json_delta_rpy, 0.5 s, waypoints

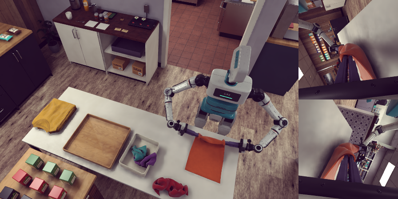R 386 -129 84, -4 98 -21, -18 20 96, 5. L 376 113 85, 4 -98 -21, 16 21 -96, 5. Base. Camera 1414 -186 1721, -59 -23 -77, -36 93 -1

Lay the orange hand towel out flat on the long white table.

{"right": {"position": {"x": -25.5, "y": -0.3, "z": -25.9}, "rotation": {"roll": -9.4, "pitch": 0.8, "yaw": -0.6}, "grip": 0.00}, "left": {"position": {"x": -25.8, "y": 0.8, "z": -25.6}, "rotation": {"roll": 9.2, "pitch": 1.9, "yaw": 0.7}, "grip": 0.03}, "base": {"forward": -0.1, "left": 0.0, "turn_left": 0.0}}
